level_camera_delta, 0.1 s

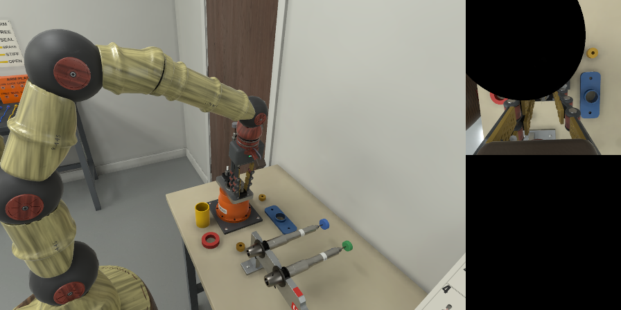R 35 531 693, -7 99 14, 90 0 44, 30. Camera 1506, 1 51 86, 100 -2 0

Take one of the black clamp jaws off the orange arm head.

R500500500500500500488
